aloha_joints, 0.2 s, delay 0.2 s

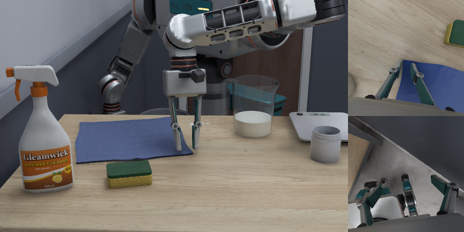R joints 8 34 -42 123 164 126 -172, 330 -218 636, 0 0 -100, 0 -100 0, 144. L joints 121 59 -124 112 -121 96 -101, 529 415 928, 11 17 -98, 85 -53 0, 29. Torso joints 260. Camera 1301 1269 1394, -61 -72 -33, -76 65 -1
[2.117, 1.034, -2.159, 1.946, -2.106, 1.672, -1.769, 0.20, 0.140, 0.586, -0.741, 2.143, 2.858, 2.194, -3.010, 1.00, 0.260]

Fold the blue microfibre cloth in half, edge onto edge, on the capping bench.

[2.101, 1.033, -2.160, 1.943, -2.111, 1.658, -1.760, 0.20, 0.140, 0.586, -0.741, 2.143, 2.858, 2.194, -3.010, 1.00, 0.260]
